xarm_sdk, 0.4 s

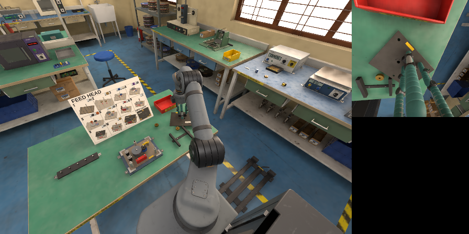R 570 -344 29, -5 -7 -100, 77 -64 0, 46. Base. Camera 5 122 762, 56 -40 -72, -58 -81 0
arm.set_servo_cartesian([569.6, -343.8, 28.7, 179.9, 4.9, 50.5])
arm.set_gripper_position(307)
base.move(0.0, 0.0, 0.0)

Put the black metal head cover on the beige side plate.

arm.set_servo_cartesian([569.7, -343.9, 28.8, 179.9, 4.9, 50.4])
arm.set_gripper_position(68)
base.move(0.0, -0.1, 0.0)
